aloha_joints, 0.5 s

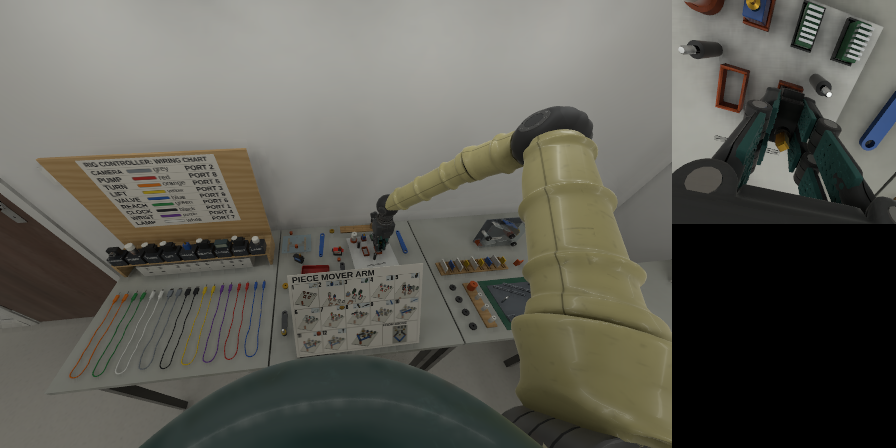R joints 108 29 29 93 -69 -39 40, 767 -263 59, 0 0 -100, 9 -100 0, 19. Torso joints 775. Base. Head -5 45. Camera 132 -8 846, 70 -6 -71, -9 -100 0
[1.882, 0.510, 0.504, 1.622, -1.204, -0.682, 0.690, 0.17, 0.775, 0.000, 0.000, 0.000, -0.089, 0.785]

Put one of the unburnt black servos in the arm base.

[1.880, 0.504, 0.501, 1.619, -1.207, -0.684, 0.686, 0.00, 0.775, 0.000, 0.000, 0.000, -0.089, 0.785]
